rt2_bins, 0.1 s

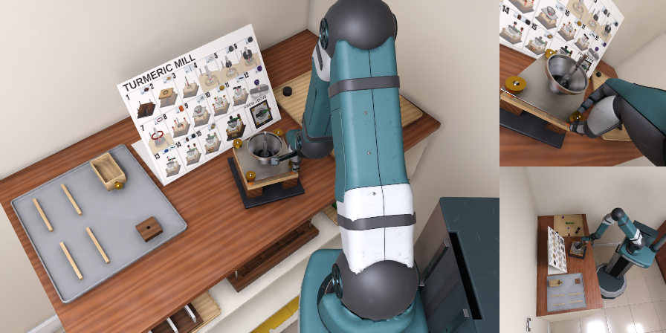R 136 -464 104, 0 0 -100, 13 -99 0, 9, tips 15 29 125, 17 62 126, 7 44 73. Base. Camera 223 281 1029, 2 -62 -78, -100 -2 -1

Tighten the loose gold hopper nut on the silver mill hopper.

0 128 128 128 128 128 128 221 128 125 128 128 131 128 128 128 128 128 128 128
